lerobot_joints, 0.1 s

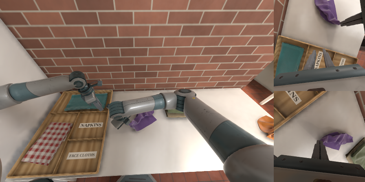R joints 66 3 -95 109 54 -102 58, 458 79 944, 24 -11 -96, 71 -66 25, 2. L joints 74 58 -85 119 79 -77 0, 531 269 1020, 7 -16 -98, -88 -48 1, 30. Torso joints 857. Base. Head 2 45. Camera 138 5 1584, 70 2 -71, 3 -100 0
{"right_j1.pos": 66.3, "right_j2.pos": 2.6, "right_j3.pos": -95.2, "right_j4.pos": 109.1, "right_j5.pos": 53.6, "right_j6.pos": -102.0, "right_j7.pos": 57.9, "right_grip.pos": 1, "left_j1.pos": 73.8, "left_j2.pos": 57.9, "left_j3.pos": -84.9, "left_j4.pos": 118.9, "left_j5.pos": 78.8, "left_j6.pos": -76.6, "left_j7.pos": -0.2, "left_grip.pos": 24, "t1.pos": 857.0, "forward.pos": 0.0, "left.pos": 0.0, "turn_left.pos": 0.0, "pan.pos": 1.9, "tilt.pos": 45.0}

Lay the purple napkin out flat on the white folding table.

{"right_j1.pos": 62.0, "right_j2.pos": -2.6, "right_j3.pos": -98.6, "right_j4.pos": 103.9, "right_j5.pos": 51.9, "right_j6.pos": -101.9, "right_j7.pos": 58.8, "right_grip.pos": 0, "left_j1.pos": 73.8, "left_j2.pos": 57.9, "left_j3.pos": -84.9, "left_j4.pos": 118.9, "left_j5.pos": 78.8, "left_j6.pos": -76.6, "left_j7.pos": -0.2, "left_grip.pos": 24, "t1.pos": 857.0, "forward.pos": 0.0, "left.pos": 0.1, "turn_left.pos": 0.0, "pan.pos": 1.8, "tilt.pos": 45.0}
